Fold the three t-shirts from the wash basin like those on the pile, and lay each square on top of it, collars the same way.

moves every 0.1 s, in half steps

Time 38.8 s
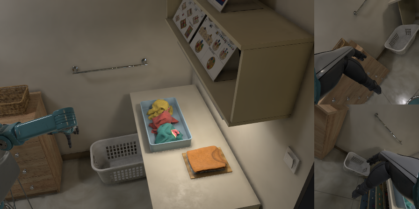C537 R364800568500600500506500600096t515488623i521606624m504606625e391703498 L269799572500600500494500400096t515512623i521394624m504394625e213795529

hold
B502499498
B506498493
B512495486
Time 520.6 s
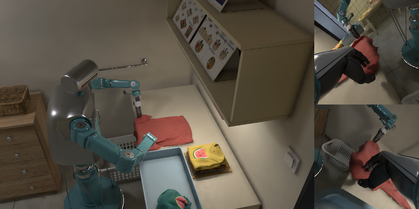C537 R473837583499599510487490599039t515520624i521574625m504574625e454770493 L455837672502599490474511596039t515480624i521426626m504426625e382795715

R502512499500502500500
R500502500
hold
hold
hold
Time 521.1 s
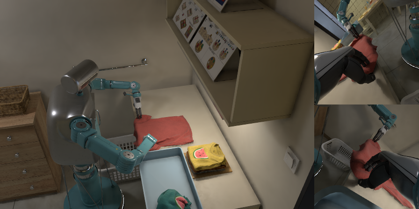C537 R473840583499599510488490599039t515520624i521574625m504574625e453771493 L455840671502599490474511596039t515480624i521426626m504426625e381795714

R500502500 L500502500
R500504500 L502504499
R500506500 L502506499
R500506500 L500506500
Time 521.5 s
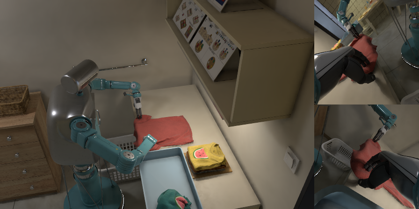C537 R473841583499599510488490599039t515520624i521574625m504574625e453771493 L455841671502599490474511596039t515480624i521426626m504426625e382796714

hold
R500504500t500502500i500498500m500497500 L500504500t500498500i500503500m500502500
R500506500t500503500i500499500m500499500 L500504500t500495499i500504499
R500506500t501509499i500495500m500497500 L500506500t501489498i500507498m500503499
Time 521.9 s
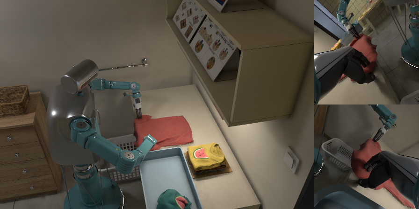C537 R473841583499599510488490599037t515520624i521573625m504573625e453771493 L455841671502599490474510596035t515478624i521429625m504428625e382796714

Rt501515497i500492499m500496499 Lt501483497i500510498m500505499
Rt501518496i500490498m500495498 Lt501490498i500506499m500503499
Rt501514497i500491498m500494499 Lt501490498i500506499m500504499
Rt501509498i500494499m500495499 L500502500t500497500i500503500m500504500
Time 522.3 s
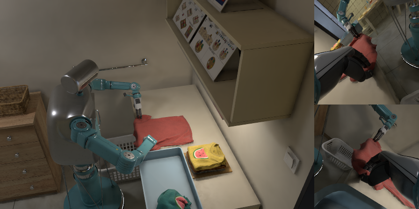C537 R473842583499599510488490599012t516538621i521562623m504567624e453772493 L455842671502599490474511596015t516464621i521437623m504432624e382796714

R500502500t500503500 Lt500499500i500502500m500503500
R501504502t500499501m500497500 L500504500t499502501i500500501
R501504502t499496502i500501501m500499501 L500504500t499503501m500501500
R500504500t499495502i500502501 L500504500t499504502i500498501m500501501
R500506500t499495502 Lt499505502
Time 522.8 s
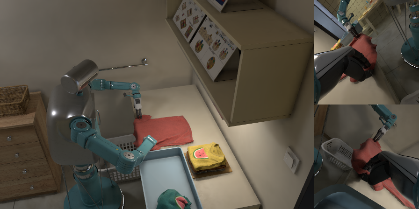C537 R473842584499599510488490599009t516538622i521561624m504564624e453772494 L455842671502599490474511596014t516464622i521438624m504434624e382796714

Rt499495502i500502501 L500506500
Rt499494502 Lm500501500
R499506498 L501506502
Rt499493502i500501501m500501501 Lt499505501
Ri500500501m500499501 L501504502t499504502i500501501m500502501
R501504497t499498501i500499500m500500501 Lt499501501i500501500m500501500
Rt500503499i500495498m500498499 Lt500494498i500505498m500503499
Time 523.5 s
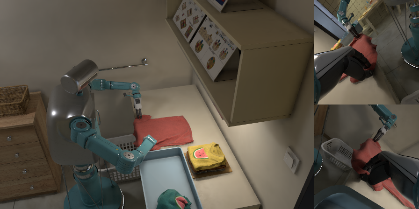C537 R473842584499599510488490599011t516537623i521563625m504564625e453772494 L455842671502599490474511596014t516465623i521438625m504435625e382796714

Rt500505499i500494498m500498499 Lt501487496i499509497m500505498
R500506500t500506499m500497499
Rt501509497i500494498m500496499 Lm500504499
Rt501508497i500494498 Lt500494498i500505499
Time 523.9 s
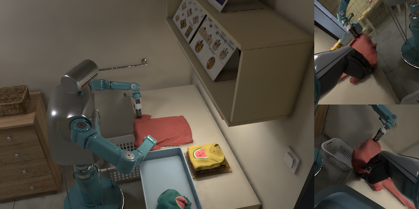C537 R473842584499599510488490599002t516542621i521558624m504560624e453772494 L455842671502599490474511596002t516458621i520442624m504439623e382796713

Rt501508497m500497499 L500504500t500493498m500503500
Li500506498
R499506498 Li500506498m501503500
hold
Rm500498500 L499506503t500496499i500505499
Lt500494498i500506498
Ri499494498 Lt500492497i500507498m500503500
Rt500508497 Li499508497m500504499
L498504501t500491496
Ri500493498
hold
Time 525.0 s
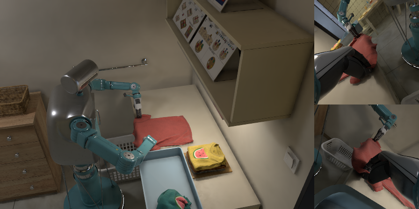C537 R473842584499599511488489599001t516542622i521558624m504559624e453772494 L455842671503599489474511596000t516458622i520442624m505442624e382796714

L501506502
Rm500497499 Lt501491497
hold
L499504503
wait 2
L500498500500500500500
L501490497
L500480496
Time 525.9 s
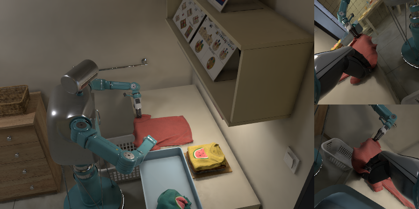C537 R473842584499599511488489599001t516542622i521557624m504559623e453772494 L455841671503599489474511596000t516457622i520442624m505442624e382796714

L501472493
L503472492
L504474490497500499500
L503476486
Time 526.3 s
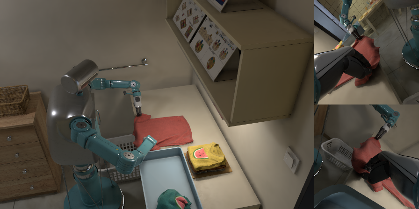C537 R473842584499599511488489599001t516542622i521557624m504559623e453772494 L455836669503599489474511596000t516457622i520442624m505442624e382795714

L504476483496500500500
L504478483496500500500
L503478481
L504480479497500499500
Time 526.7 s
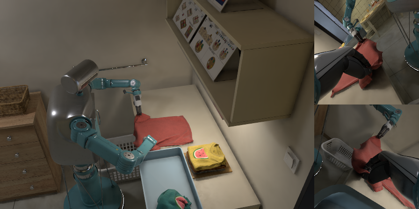C537 R473842584499599511488489599001t516542622i521557624m504559623e453772494 L456831666503599487474514596000t516457622i520442624m505442624e384794714

L506484476496500500500
L505486474496500500500
L507488474497500499500
L507488474497500499500
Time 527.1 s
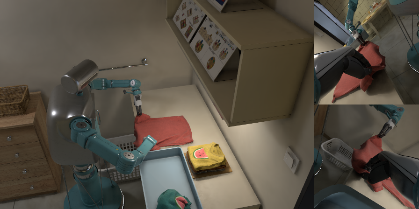C537 R473842584499599511488489599001t516542622i521557624m504559623e453772494 L457828661504599484474516595000t516457622i520442624m505442624e386795713

L506490472496500500500
L506490472
L506492472497500499500
L508494471497500497500
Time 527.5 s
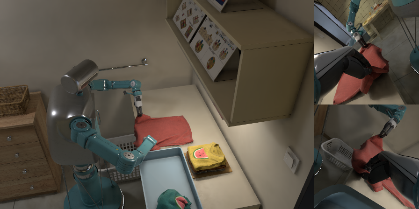C537 R473842584499599511488489599001t516542622i521557624m504559623e453772494 L458826654504598482474518595000t516457622i520442624m505442624e388797711

L509496468495500498500
L508498467
L508500467497500499500
L506502467497500499500
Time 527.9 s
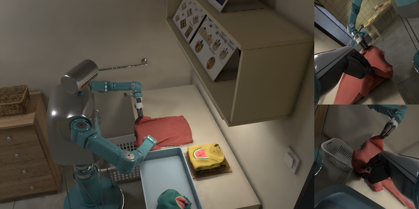C537 R473842584499599511488489599001t516542622i521557624m504559623e453772494 L460825648505598480475521594000t516457622i520442624m505442624e391799709

L507504469497500499500
L508508471496500500500
L508510471
L506512472497500499500i500509497
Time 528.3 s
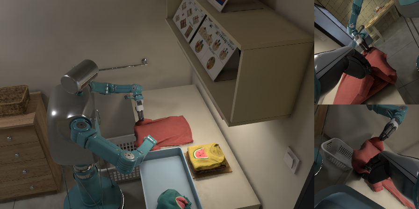C537 R473842584499599511488489599001t516542622i521557624m504559623e453772494 L461827641506597477475523594000t516457622i520442624m505442624e394801706

L506510472497500497500
L506514472
L507518474496500500500t501490496m500503499
L507522474496500500500
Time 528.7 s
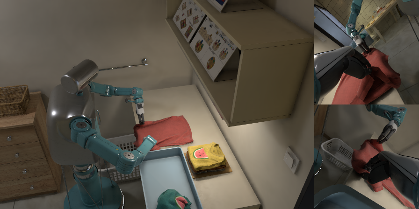C537 R473842584499599511488489599001t516542622i521557624m504559623e453772494 L463829635507597475475526593000t516457622i521443624m505442624e395804702

L507524475495500498500
L506524476495500498500
L505524481
L505524485497500499500
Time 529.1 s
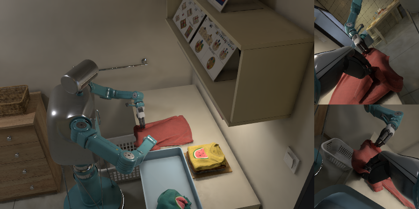C537 R473842584499599511488489599001t516542622i521557624m504559623e453772494 L464834630508596472475529592000t516457622i521443624m504442624e395807699

L504522488
L501520487497500499500
hold
L499506498
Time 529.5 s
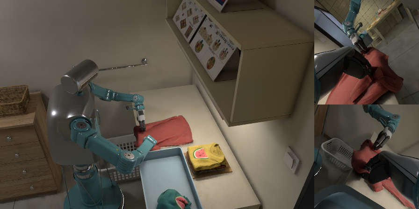C537 R473842584499599511488489599001t516542622i521557624m504559623e453772494 L464838628508595471476531592000t516457622i521443624m504442624e395809697

hold
L500500500
hold
L501498497t500491497i500508497
L501494493t500499499i500503499m499500500
L503492490t499509501i500496500m500495501
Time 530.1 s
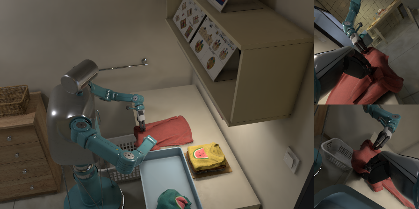C537 R473842584499599511488489599001t516542622i521557624m504559623e453772494 L464838628508595471476530592000t516457622i521443624m504442624e395809697

L503490490t499517502i500489501m500489501
L503488490t499513502i500493501m500494501
L501488493t500512502i500491501m500492501
L500486496t500505500i500497500m500497500
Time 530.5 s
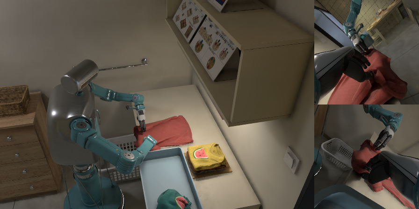C537 R473842584499599511488489599001t516542622i521558624m504559623e453772494 L465835626508595471476530592023t515472624i521434625m504434625e397809696

L501484497t500506500i500494500m500494500
L503480501t500502500i500498500m500498500
L503480507501500502500t500504500i500496500m500496500
L503478512503500501500
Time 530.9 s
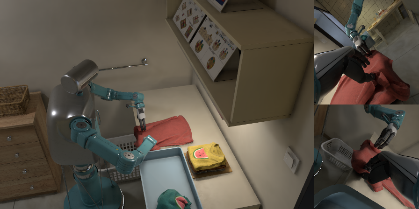C537 R473842584499599511488489599001t516542622i521557624m504559623e453772494 L465832626508595471476530592032t515477624i521430625m504429625e398808697

L503476512503500501500
R499504498 L503476512503500501500i500499500
L503476514503500501500
L504480511503500501500
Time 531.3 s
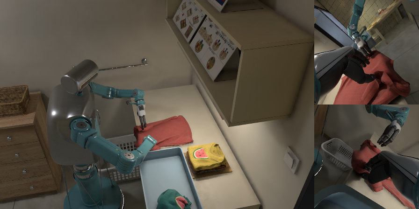C537 R473842584499599510488489599001t516542622i521558624m504559623e453772494 L465826629507596473475528593037t515479624i521427625m504427625e399805699

L504488505
L501498502
hold
hold
R500492500 L508492514503500501500
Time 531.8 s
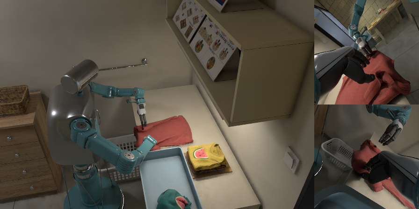C537 R473842584499599510488489599001t516542622i521558624m504559623e453772494 L466825629507596473475528593037t515479624i521427625m504427625e400804699

R500480504500498500500 L514486529
R499468509503498501500t501509497 L518482538505500502500
R497466510 L516484539505500502500
R498466512503500501500 L520486539505500502500
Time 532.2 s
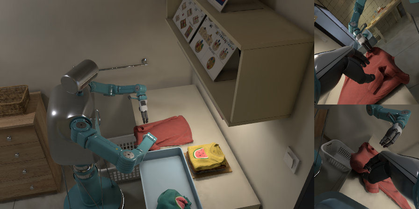C537 R473837585498599511487489599000t516542622i521558624m504558623e454770493 L469822636506597476475524594037t515479624i521427625m504427625e402801701

R500468515504500500500i499492498 L523492540504500500500
R498468522504500500500 L525494540504500500500
R496470527505500502500 L523496540505500502500t500501500i500499500m500499500
R493474531505500502500t501510497m500497500 L524498538505500502500
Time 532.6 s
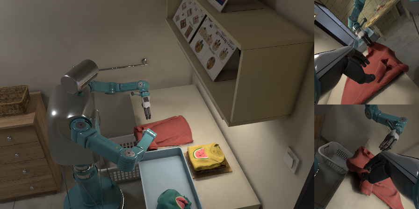C537 R473831589498599514487486598001t516542622i521557625m504558623e455768495 L473820644505598479475522594037t515479624i521427625m504427625e405798702

R492480533504500500500 L522500534504500500500i500499500
R492484538506500500500t501510496i500492497e513490523 L523500532504500500500t500501500
R490486541t501511496i500490497m500497499 L525500531505500502500
R491490542504500500500m500496499 L527502530505500502500
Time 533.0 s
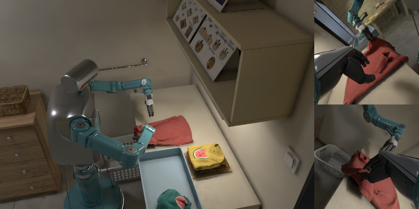C537 R471826597497598518488482598000t516542622i521558625m504557624e458767499 L479820652504598482475518595039t515480624i521426625m504426625e408795702

R494496543504500500500 L526504526506500500500
R494498543506500500500t501512495 L525502524506500500500
R493500542506500500500i499490496 L523502521504500500500
R490504541506500500500 L526502517504500500500
